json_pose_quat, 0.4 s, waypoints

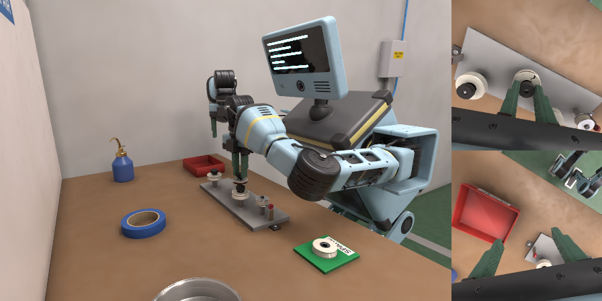R 425 -214 1012, 0 0 -100, -71 70 0, 80. L 472 -2 932, 0 1 -100, -32 95 1, 24. Base. Camera 843 721 1223, -39 -88 -26, -91 41 -3
{"right": {"position": [0.425, -0.214, 1.012], "rotation": [0.000, 0.384, -0.923, 0.000], "gripper": 0.080}, "left": {"position": [0.472, -0.002, 0.932], "rotation": [0.003, -0.164, 0.986, 0.004], "gripper": 0.024}, "base": [0.000, 0.000, 0.000]}

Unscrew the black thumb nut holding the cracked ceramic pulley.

{"left": {"rotation": [0.003, -0.465, 0.885, 0.003], "gripper": 0.019}}
